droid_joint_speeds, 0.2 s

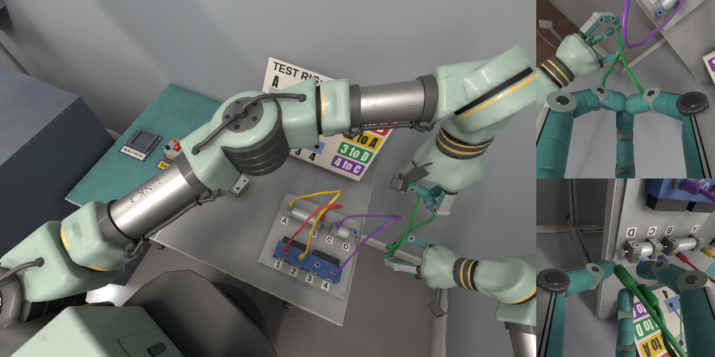R joints 76 47 -72 82 -103 93 96, 564 -224 141, 2 52 -86, 5 86 52, 28, tips 0 -23 147, 18 11 146, -19 11 146. L joints 108 -9 -77 43 -115 110 114, 586 -144 369, 11 -32 -94, -4 94 -33, 1, tips 0 8 133, 8 -3 135, -8 -5 134. Torso joints 383. Base. Camera 223 -6 765, 41 25 -88, 65 -76 9

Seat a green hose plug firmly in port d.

[0.00, 0.00, 0.00, 0.00, 0.00, 0.00, 0.00, 0.86, 0.000, 0.017, -0.001, -0.016, -0.009, 0.000, 0.016, -0.008, 0.000, 0.00, 0.00, 0.00, 0.00, 0.00, 0.00, 0.00, 1.00, 0.000, 0.000, 0.000, 0.000, 0.000, 0.000, 0.000, 0.000, 0.000, 0.000, 0.000, 0.000, 0.00]
